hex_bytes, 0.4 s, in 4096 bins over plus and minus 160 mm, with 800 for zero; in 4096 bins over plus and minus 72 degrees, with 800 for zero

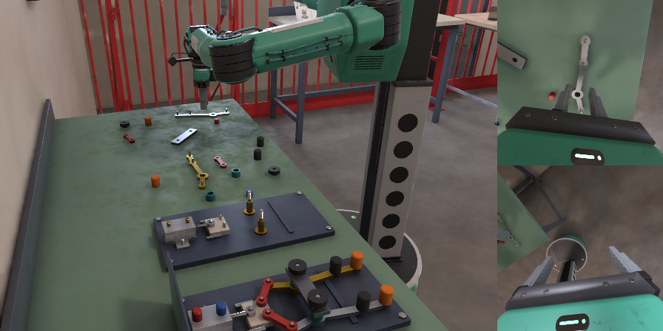R -87 254 1714, 1 100 0, 3 0 100, 110. L -145 492 1360, 0 100 0, 0 0 100, 34. Base. Camera 1397, 0 47 88, 100 0 0

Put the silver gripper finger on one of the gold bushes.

8008008008008008000008037ED92F800800800B0D800800800
